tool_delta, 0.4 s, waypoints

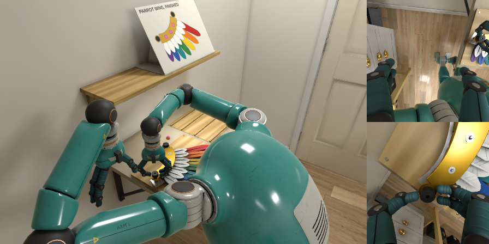R -125 727 757, -1 100 -1, 99 1 13, 30, tips 0 -24 130, 12 23 131, -12 23 131. L -203 539 530, 0 100 0, 57 0 82, 126, tips 0 75 145, 12 -74 147, -12 -74 147. Base. Camera 774, -1 53 85, 100 2 0

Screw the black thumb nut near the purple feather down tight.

R499500501500500396500t500500500i500501500m500500500 L500500500 B500500500
